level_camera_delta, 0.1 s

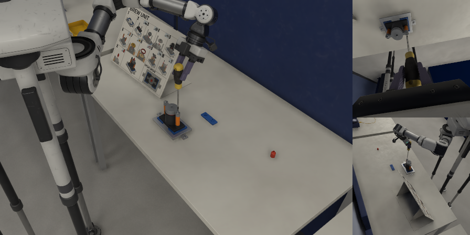R 12 712 1038, -41 85 -33, 63 0 -78, 33. Base. Camera 988, 0 66 75, 100 0 0

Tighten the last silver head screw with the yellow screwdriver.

R500505500500500500467 B500500500
